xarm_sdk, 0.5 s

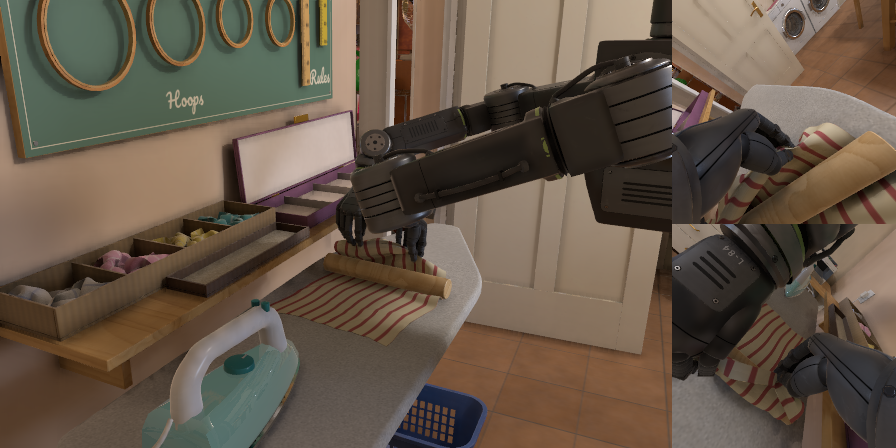R 575 -115 963, 0 0 -100, 0 100 0, 0, tips 12 44 100, 18 47 106, 3 47 106, -10 40 103, -24 41 92. L 463 -143 934, 0 2 -100, 0 100 2, 0, tips 13 -40 102, 19 -48 106, 4 -47 105, -11 -40 102, -24 -42 92. Base. Camera 37 911 1366, 48 -82 -30, -87 -50 0
right.set_servo_cartesian([574.9, -115.0, 962.8, -179.8, -0.2, 179.9])
right.set_gripper_position(0)
right.move_thumb(12.3, 43.6, 100.1)
right.move_index(18.1, 46.7, 105.7)
right.move_middle(3.2, 47.2, 106.0)
right.move_ring(-10.1, 40.0, 102.6)
right.move_little(-23.6, 41.0, 91.6)
left.set_servo_cartesian([462.9, -143.2, 934.0, 179.0, 0.3, -179.9])
left.set_gripper_position(0)
left.move_thumb(13.1, -39.8, 101.6)
left.move_index(19.2, -48.5, 106.0)
left.move_middle(4.5, -46.5, 105.2)
left.move_ring(-10.8, -40.4, 102.4)
left.move_little(-23.6, -41.9, 92.0)
base.move(0.0, 0.0, 0.0)

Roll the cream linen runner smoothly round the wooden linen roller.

right.set_servo_cartesian([575.8, -87.3, 947.6, -179.8, -0.1, 179.9])
right.move_thumb(19.2, 73.3, 76.1)
right.move_index(15.9, 20.9, 91.3)
right.move_middle(4.3, 32.3, 97.5)
right.move_ring(-10.1, 39.9, 102.5)
left.set_servo_cartesian([462.0, -124.8, 936.4, 180.0, 0.1, -180.0])
left.move_thumb(17.4, -65.0, 85.8)
left.move_index(16.1, -27.5, 96.1)
left.move_middle(4.3, -37.0, 100.4)
left.move_ring(-10.8, -40.2, 102.3)
left.move_little(-23.1, -42.2, 92.0)
